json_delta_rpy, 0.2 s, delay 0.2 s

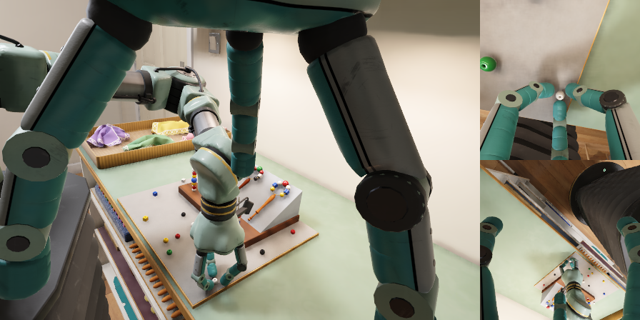R 329 -172 360, 0 0 -100, -57 82 0, 142, tips 0 -82 147, 71 41 147, -71 41 147. L 398 105 24, 0 0 -100, 91 -41 0, 17, tips 0 17 147, 14 -8 147, -14 -8 147. Base. Camera 299 -282 448, 29 87 -41, 95 -29 7

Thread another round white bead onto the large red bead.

{"left": {"grip": 0.00, "thumb": {"thumb_x": 0.0, "thumb_y": -2.5, "thumb_z": -0.2}, "index": {"index_x": -2.6, "index_y": 1.6, "index_z": -1.0}, "middle": {"middle_x": 3.0, "middle_y": 1.9, "middle_z": -1.1}}}
